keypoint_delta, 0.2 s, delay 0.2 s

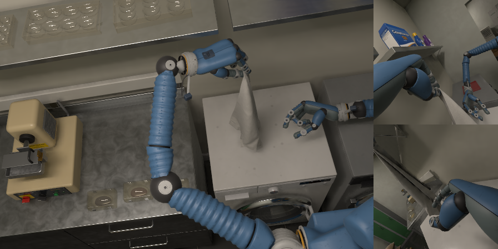R 258 1662 869, -76 26 -60, -62 0 79, 19, tips 26 43 198, 39 108 200, 2 69 118, -19 65 107. L 42 1231 911, 54 82 19, -78 57 -26, 0, tips 26 -60 199, 31 -84 201, 11 -72 101, -19 -69 90. Camera 1847, -13 86 49, 99 14 0

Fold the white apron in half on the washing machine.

R500500500497500503503500496t500500500i500499500m499501501r500500500 L500500500497502498504497501t501490497i501509497m500500500r500500500
